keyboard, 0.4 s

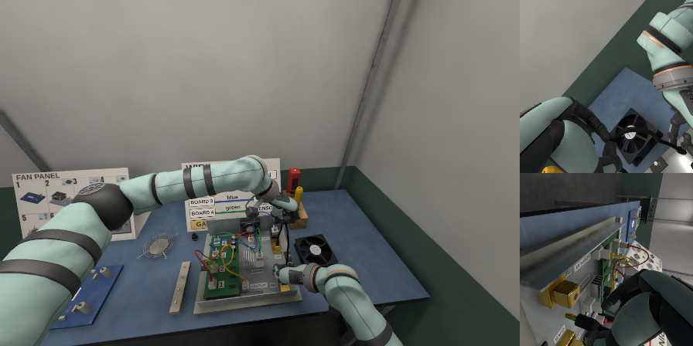R 74 556 285, -8 67 74, -99 0 -10, 19, tips 12 18 104, 13 62 105, 6 37 62. L 72 403 330, 0 100 0, -99 0 -10, 0, tips 15 -32 91, 16 -46 92, 5 -37 53. Base. Camera 643, 0 57 82, 100 0 0

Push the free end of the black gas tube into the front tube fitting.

R> d11 f4 s3 x13 thumb 0 8 -1 index 1 -7 0 middle 0 0 -1
